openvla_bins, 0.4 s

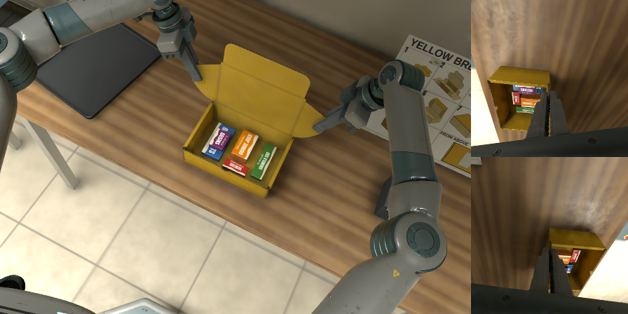R 214 -80 1078, -48 30 82, -42 75 -52, 4. L -100 -216 1113, 29 56 78, 19 -83 52, 4. Base. Camera 1861, 9 -44 -89

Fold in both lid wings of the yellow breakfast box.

121 135 122 123 154 168 14 126 136 124 132 107 93 14 128 128 128
